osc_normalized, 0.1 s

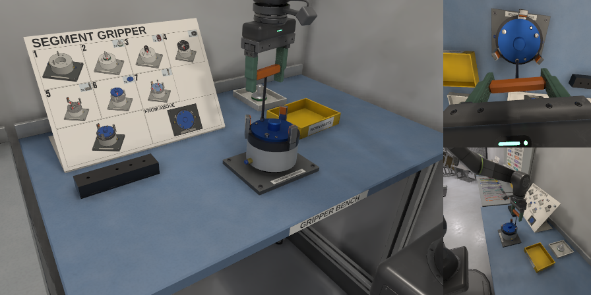R 513 106 196, 0 0 -100, -19 98 0, 79. Base. Camera -38 579 459, 72 -48 -51, -55 -84 1

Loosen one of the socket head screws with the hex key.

[0.000, 0.001, 0.025, -0.002, -0.001, -0.116, -0.26, 0.000, 0.000, 0.000]
